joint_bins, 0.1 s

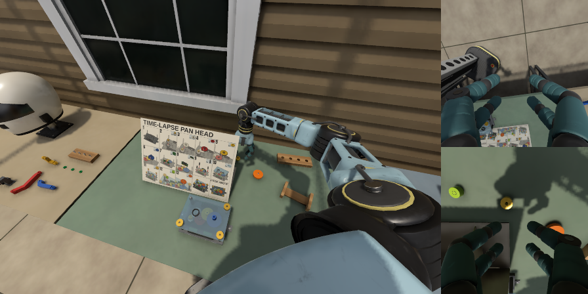R joints 51 55 -60 75 -102 85 -32, 489 -368 87, -11 10 -99, -69 -72 0, 35, tips 19 -26 131, 19 26 131, -19 25 131, -19 -25 131. L joints 96 120 -68 126 -76 113 44, 237 472 371, 0 0 -100, 82 57 0, 40, tips 19 28 131, 19 -28 131, -19 -28 131, -19 27 131. Torso joints 797. Base. Head -30 48. Camera 121 -39 675, 58 -33 -74, -50 -87 0

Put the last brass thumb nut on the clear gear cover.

128 125 127 123 127 126 126 80 128 128 128 128 128 128 128 128 128 128 128 128 128 128 128 128 128 128 128 92 128 128 128 128 128 128 128 128 128 128 128 128 128 128 128 128 128 128
